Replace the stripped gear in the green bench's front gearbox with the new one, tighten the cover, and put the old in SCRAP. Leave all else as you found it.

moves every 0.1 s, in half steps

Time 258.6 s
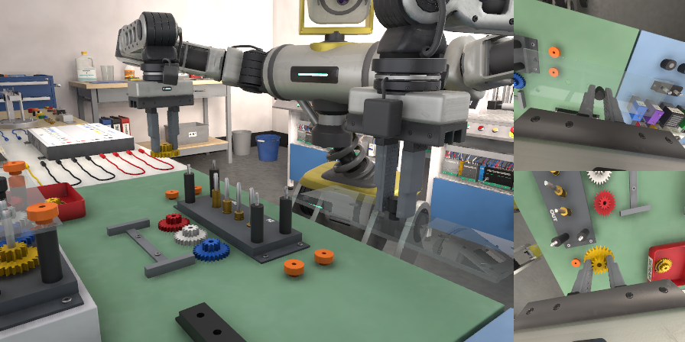C515 R456543445500600500420500439026e425493512 L536542357500600501558501419017e606492373

R577498437
R578500438e524484410
R578500438498502499500e531480414
R577500437
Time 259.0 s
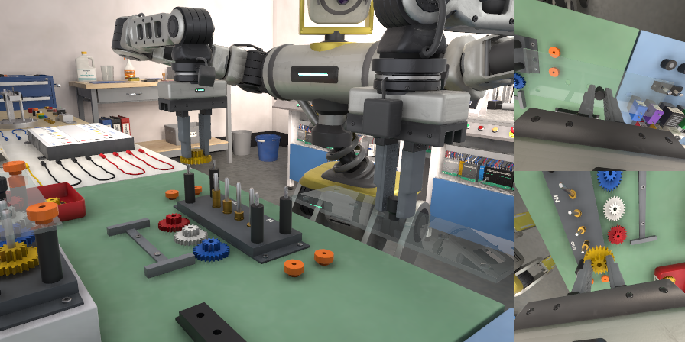C515 R470543433500600501420500441026e430490492 L536542357500600501558501419017e606492373

R577500437
R577500437
R576504438500502500500
R572510443
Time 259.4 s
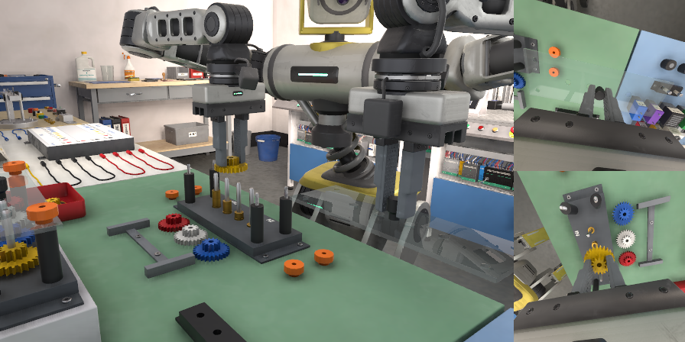C515 R487543419500600501419501441026e440488474 L536542357500600501558501419017e606492373

R555518457
R534524472
R517518486
hold
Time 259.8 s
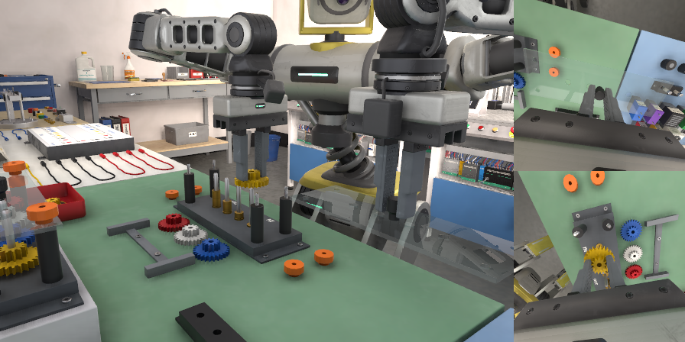C515 R496547412500600501419500441026e447490465 L536542357500600501558501419017e606492373

hold
hold
hold
R500510500
R498518499
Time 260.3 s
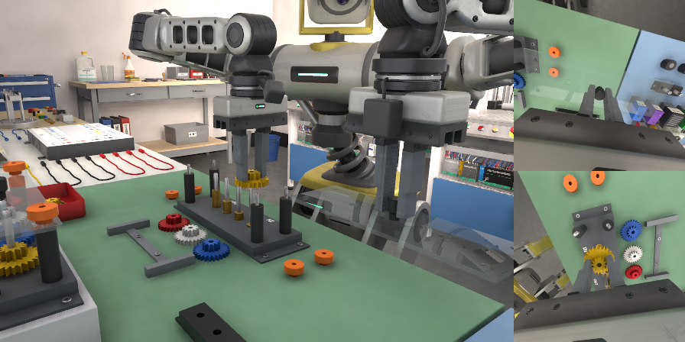C515 R496548412500600501419500442026e447491465 L536542357500600501558501419017e606492373

R500518500
R500510500
R500506500
hold
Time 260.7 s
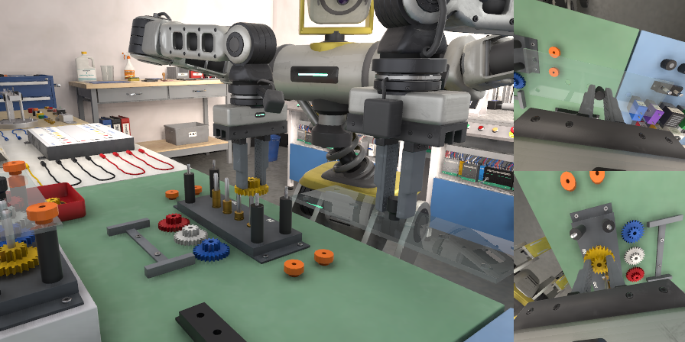C515 R496551412500600501419500441026e447492465 L536542357500600501558501419017e606492373

hold
hold
R500518500
R500536500
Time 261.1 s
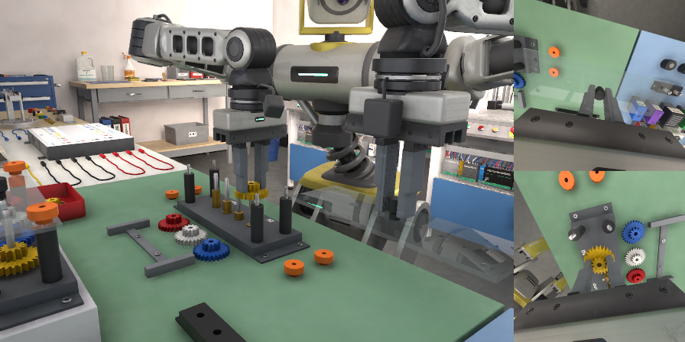C515 R496552412500600501419500442026e447493465 L536542357500600501558501419017e606492373

R500546500
R500544500
R502540501
R502532501
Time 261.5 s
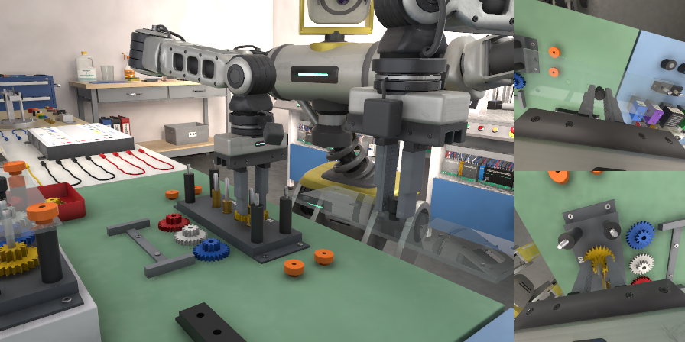C515 R496562412500600501419500442026e447498464 L536542357500600501558501419017e606492373

R500522500
R500512500
R500506500
hold
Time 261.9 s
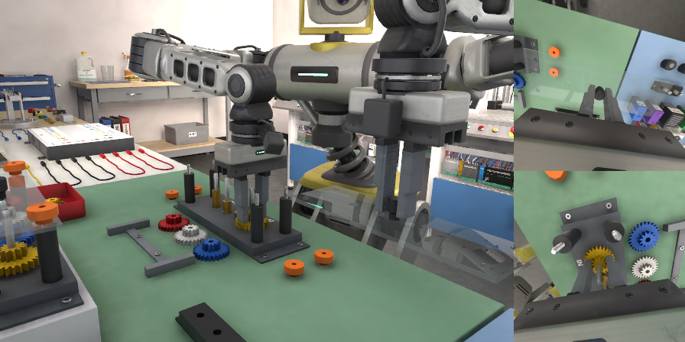C515 R496565412500600501419500441026e447499463 L536542357500600501558501419017e606492373

hold
R500500500500502500514
R500500500500502500512
hold
hold
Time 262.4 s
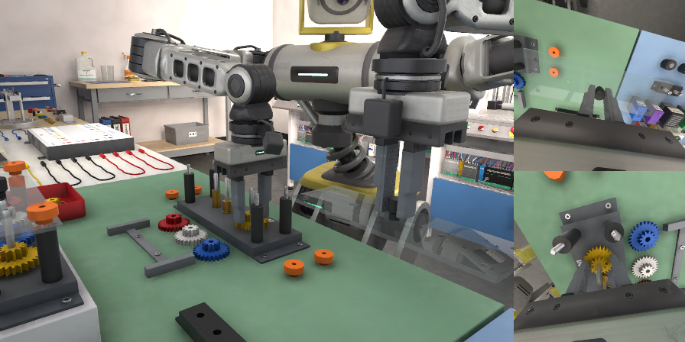C515 R496565412500600501418500442038e447499463 L536542357500600501558501419017e606492373

hold
hold
R500480500
R500454500
R500428500
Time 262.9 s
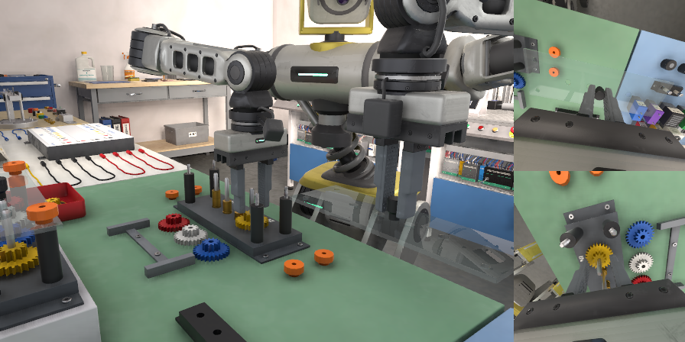C515 R496559412500600500418500442038e447497464 L536542357500600501558501419017e606492373

R497418497
R484436484
R470468470500498500500
R453502450
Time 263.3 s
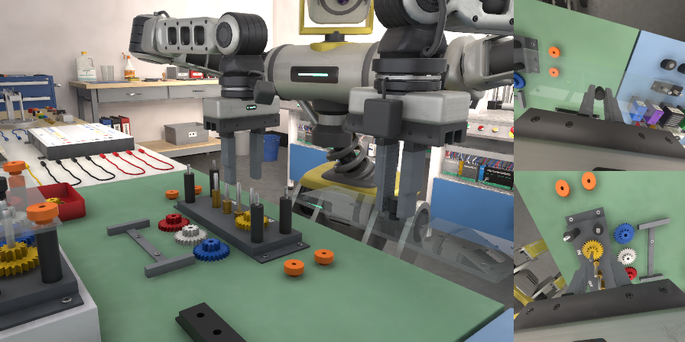C515 R491547407500600500419501441038e447491465 L536542357500600501558501419017e606492373

R442530435
R447560439
R458578454
R477570475
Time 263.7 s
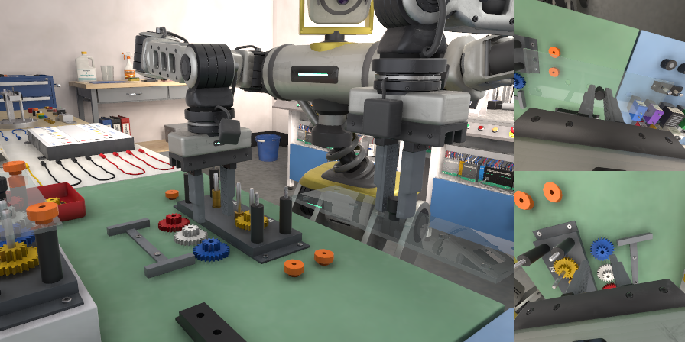C515 R481560396500600501419501442038e449499461 L536542357500600501558501419017e606492373

R491548489
R498524499
R500510500
hold
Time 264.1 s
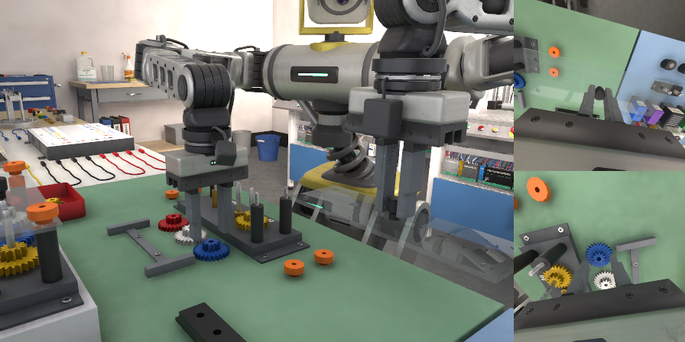C515 R480565395500600500419500442038e450503460 L536542357500600501558501419017e606492373

hold
R502512501
R502524501
R500526500
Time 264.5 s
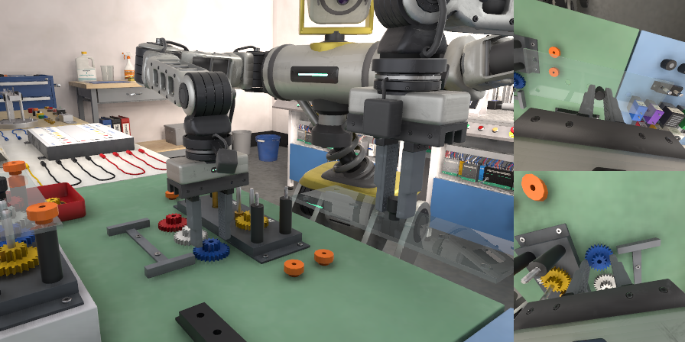C515 R481568396500600500419500441038e450504460 L536542357500600501558501419017e606492373

R500520500
hold
hold
R500500500500500500462
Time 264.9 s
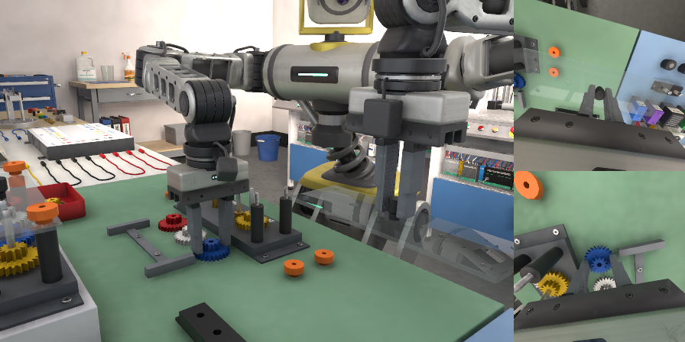C515 R481570396500600500419500441036e450505460 L536542357500600501558501419017e606492373

hold
hold
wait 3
R500480500
R500454500e500468503
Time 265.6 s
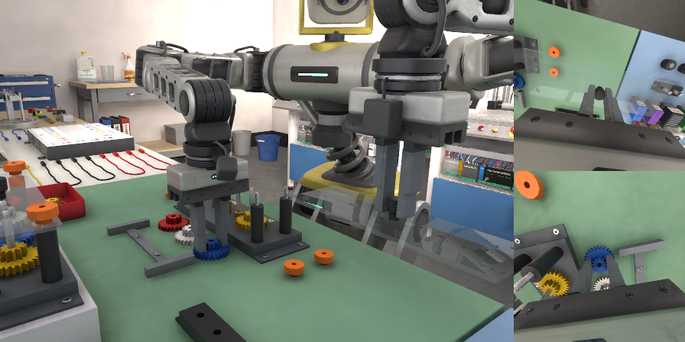C515 R481569396500600500419501441026e450505460 L536542357500600501558501419017e606492373

R502426504
R506412515500502500500
R515414538500506500500
R524428562500508500500
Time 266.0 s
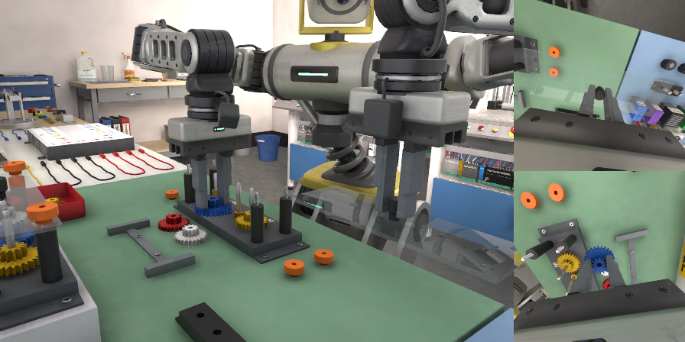C515 R482552399500600500418500443026e448494463 L536542357500600501558501419017e606492373

R533456582500510500500
R535482592501510498500
R528502576501508498500
R520512551503508500500
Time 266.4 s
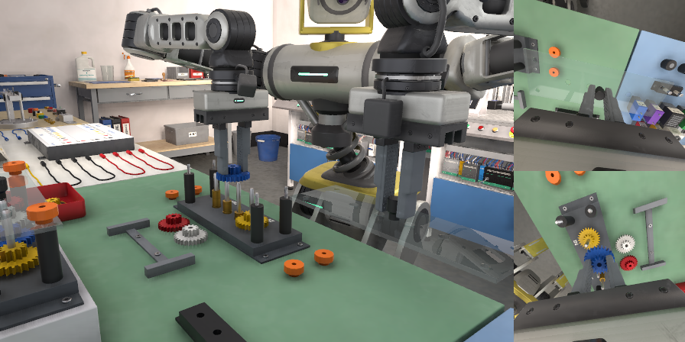C515 R489546417500600499414500449026e442489472 L536542357500600501558501419017e606492373

R512510526
hold
hold
hold
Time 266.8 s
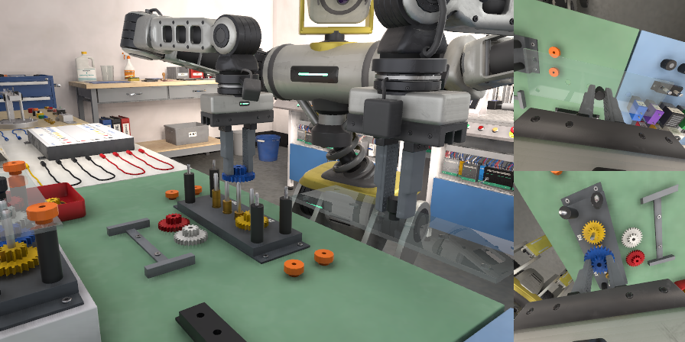C515 R490547420500600500413500451026e441489472 L536542357500600501558501419017e606492373

R500510500
R500520500
R499518502
R499512502
